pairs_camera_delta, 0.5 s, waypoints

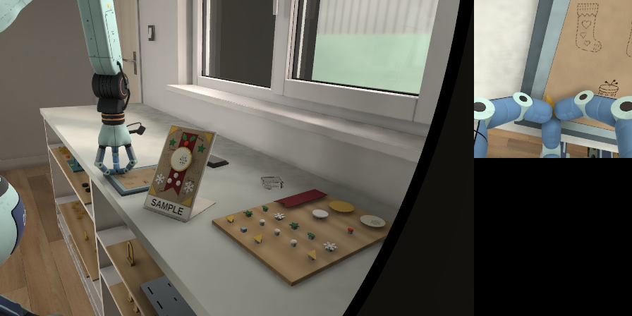R -347 45 979, -4 95 31, 36 30 -88, 6, tips 0 -10 132, 10 5 133, -11 4 133. Base. Camera 373, 4 -95 -31

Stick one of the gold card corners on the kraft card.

position x=+0 y=+5 z=+5 grip=-6 thumb thumb_x=+0 thumb_y=+0 thumb_z=+0 index index_x=-3 index_y=-2 index_z=-2 middle middle_x=+4 middle_y=+0 middle_z=-2 | base forward=+0 left=+0 turn_left=+0.0
